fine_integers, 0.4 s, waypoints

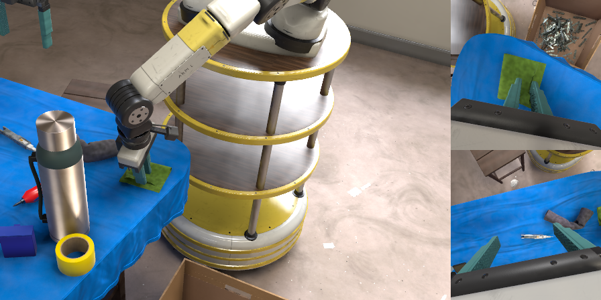R 538 -425 245, 0 0 -100, 0 100 0, 110. L 634 -60 24, -26 -2 -96, 96 8 -26, 20. Camera 1474 379 910, -74 -21 -64, -36 93 10
53845,-42493,24452,8,-31398,-23,11000,63423,-6042,2356,-19922,-21713,2911,1973

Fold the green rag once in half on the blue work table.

53841,-42481,24461,8,-31409,-7,11000,64184,-6082,3756,-19954,-21753,2829,3473
